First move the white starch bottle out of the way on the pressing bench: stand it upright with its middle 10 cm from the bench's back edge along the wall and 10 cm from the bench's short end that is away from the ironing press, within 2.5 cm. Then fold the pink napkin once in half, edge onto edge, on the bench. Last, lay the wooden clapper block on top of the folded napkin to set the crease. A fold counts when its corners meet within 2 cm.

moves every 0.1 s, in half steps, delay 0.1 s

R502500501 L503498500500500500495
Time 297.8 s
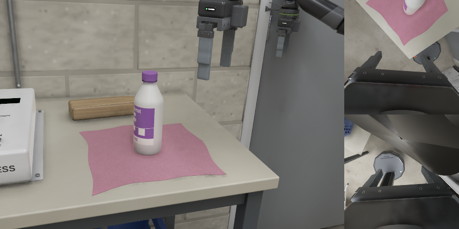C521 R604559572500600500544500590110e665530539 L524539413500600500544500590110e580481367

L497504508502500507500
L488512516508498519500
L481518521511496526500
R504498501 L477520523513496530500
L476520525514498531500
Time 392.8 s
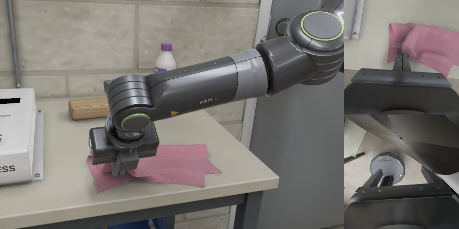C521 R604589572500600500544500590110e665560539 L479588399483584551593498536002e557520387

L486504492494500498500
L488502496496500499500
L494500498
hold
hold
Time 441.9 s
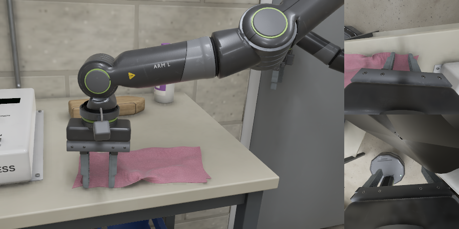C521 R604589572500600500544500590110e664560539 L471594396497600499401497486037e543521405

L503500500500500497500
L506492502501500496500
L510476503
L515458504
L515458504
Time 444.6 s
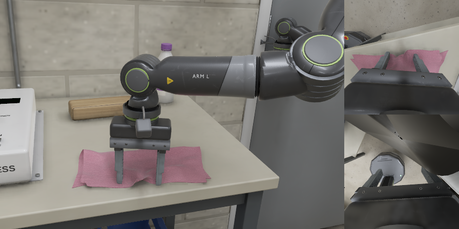C521 R604589572500600500544500590110e664560539 L490595401499600499400499497065e563529391

hold
L503508500500500500500
hold
L504508501500500500505
L507508500500498500500
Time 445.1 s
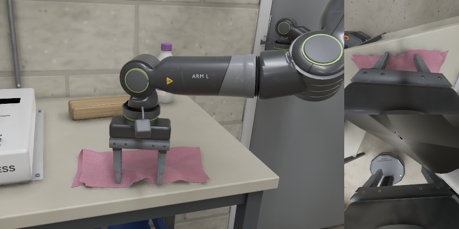C521 R604589572500600500544500590110e664560539 L490595401499600500400499497074e562529391

L510508500500498500506
L510508500500498500500
L510508500500498500506
L512508501500498500500
L513508500500498500506
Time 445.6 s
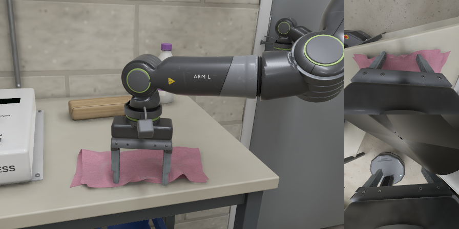C521 R604589572500600500544500590110e664560539 L491595401499600500400499496085e563529390

L513508500
L511508498500498500506
L511508498
L511508498498498499500
L513506500
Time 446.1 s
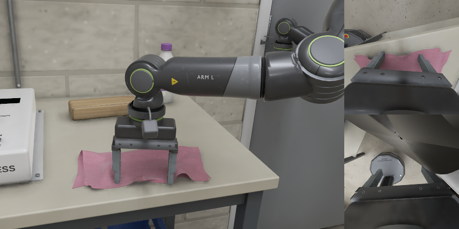C521 R604589572500600500544500590110e664560539 L493595401499600501400500495094e564529389

L512506501500498500500
L510506500500498500500
hold
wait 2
L506510499
L506512499
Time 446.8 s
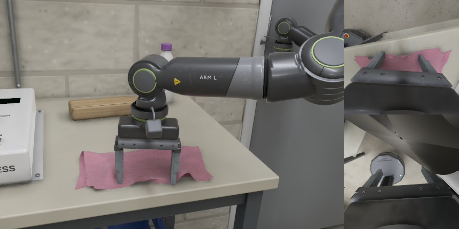C521 R604589572500600500544500590110e664560539 L494595402499600500400499494094e566529389

hold
L506512499498500499516
L503512500
L501512498
hold
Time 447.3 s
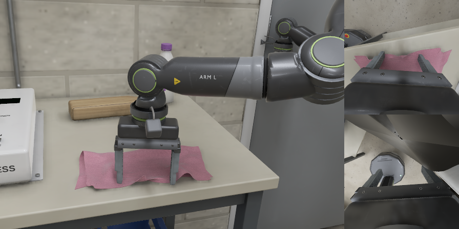C521 R604589572500600500544500590110e664560539 L494595402500600500400500494094e565529389

hold
hold
hold
hold
hold
L506496499
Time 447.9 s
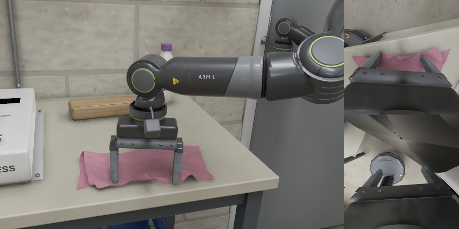C521 R604589572500600500544500590110e664560539 L493595402500600500400500494108e565529389

L505480496500498497490
L504456488501490498490
L508440483500482500460
L510458487499486502460
L506486495500496500460
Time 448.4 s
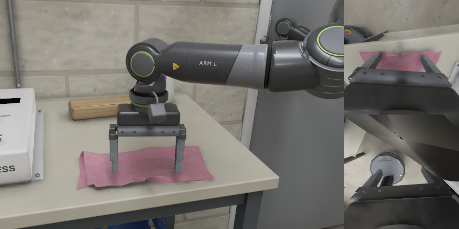C521 R604589572500600500544500590110e664560539 L494586399500600500401500485109e565525384

L503498500500500500460
L502498501500500500460
L502498501
hold
hold
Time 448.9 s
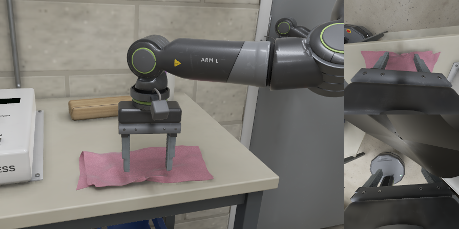C521 R604589572500600500544500590110e664560539 L494585399501600500401501485068e566524383

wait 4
L502500501
hold
L502498501
hold
hold
L497506488500498500460
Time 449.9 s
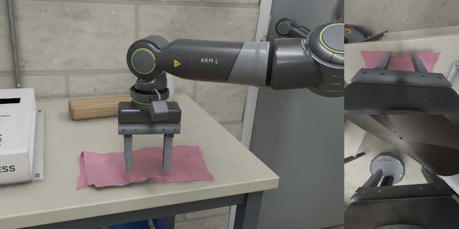C521 R604589572500600500544500590110e665560539 L494586399501600500401501485060e565524383

L492514474499496502460
L492520481499496502460
L493522492500498500460
L497518498500500500468
L499512502
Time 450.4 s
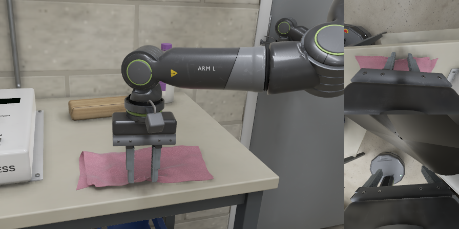C521 R604589572500600500544500590110e665560539 L492590395501600500402501482026e564525385

hold
L503498502
L501498508
L499500514
L497500518
